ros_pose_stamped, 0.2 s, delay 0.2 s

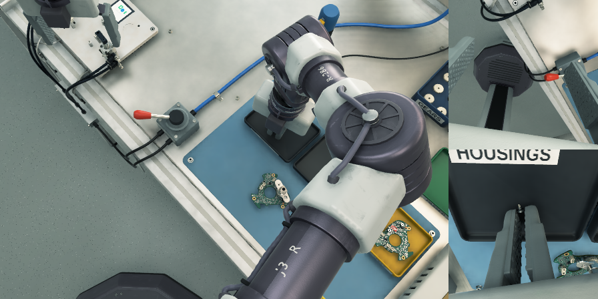R 529 -361 0, -9 5 -99, -48 -87 0, 7. L 620 -10 199, 0 0 -100, 0 -100 0, 104. Camera 209 -266 862, 31 1 -95, 3 -100 0
right_pose: {position: {x: 0.5290, y: -0.3608, z: 0.0003}, orientation: {x: -0.967, y: 0.250, z: 0.048, w: 0.015}}
right_gripper: {position: 0.0073}
left_pose: {position: {x: 0.6201, y: -0.0104, z: 0.1985}, orientation: {x: -1.000, y: 0.000, z: 0.001, w: 0.001}}
left_gripper: {position: 0.1040}

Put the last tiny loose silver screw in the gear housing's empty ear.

right_pose: {position: {x: 0.5306, y: -0.3622, z: 0.0134}, orientation: {x: -0.968, y: 0.250, z: -0.011, w: -0.005}}
right_gripper: {position: 0.0180}
left_pose: {position: {x: 0.6208, y: -0.0107, z: 0.1990}, orientation: {x: -1.000, y: 0.000, z: 0.001, w: 0.001}}
